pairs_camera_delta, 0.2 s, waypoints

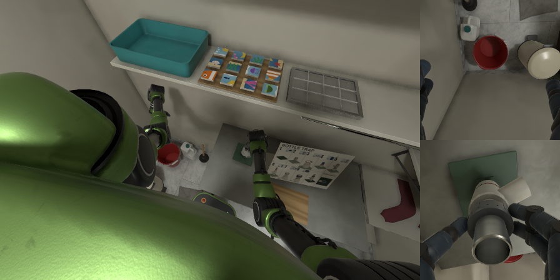R 269 38 947, -2 48 88, -46 77 -43, 44, tips 0 -32 146, 12 29 147, -12 30 147. L -344 -128 997, 0 46 89, -45 79 -41, 126, tips 0 75 145, 12 -74 147, -12 -74 147. Base. Camera 1029, 0 -45 -89

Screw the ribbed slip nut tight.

R: position x=+0 y=+0 z=+1 rotation rx=-0.1 ry=+14.6 rz=+28.5 grip=-16 thumb thumb_x=+0 thumb_y=+13 thumb_z=-4 index index_x=+0 index_y=-6 index_z=-2 middle middle_x=+0 middle_y=-8 middle_z=-2 | L: position x=+0 y=+0 z=+0 rotation rx=-0.1 ry=+0.0 rz=+0.0 | base forward=+0 left=+0 turn_left=+0.0
